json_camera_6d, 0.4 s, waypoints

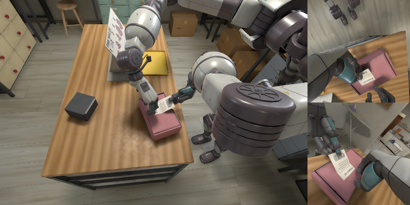R -29 18 762, -6 56 83, 58 69 -43, 26, tips 22 36 152, 30 81 153, 6 84 154. L 98 -14 792, -87 47 11, -32 -40 -86, 0, tips 22 -48 153, 30 -68 155, 6 -69 155. Base. Camera 1574, 6 -56 -83
{"right": {"position": [-0.029, 0.018, 0.762], "rotation": [0.810, -0.455, 0.370, 0.583, 0.692, -0.426], "gripper": 0.026, "thumb": [0.022, 0.036, 0.152], "index": [0.030, 0.081, 0.153], "middle": [0.006, 0.084, 0.154]}, "left": {"position": [0.098, -0.014, 0.792], "rotation": [0.366, 0.784, -0.502, -0.321, -0.400, -0.858], "gripper": 0.000, "thumb": [0.022, -0.048, 0.153], "index": [0.030, -0.068, 0.155], "middle": [0.006, -0.069, 0.155]}, "base": [0.000, 0.000, 0.000]}

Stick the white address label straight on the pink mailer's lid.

{"right": {"position": [-0.052, 0.005, 0.759], "rotation": [0.810, -0.456, 0.369, 0.583, 0.692, -0.426], "gripper": 0.023, "thumb": [0.022, 0.036, 0.152], "index": [0.030, 0.081, 0.154], "middle": [0.006, 0.083, 0.153]}, "left": {"position": [0.098, -0.014, 0.793], "rotation": [0.363, 0.784, -0.503, -0.322, -0.401, -0.858], "gripper": 0.000, "thumb": [0.023, -0.056, 0.151], "index": [0.029, -0.063, 0.153], "middle": [0.006, -0.065, 0.153]}, "base": [0.000, 0.000, 0.000]}
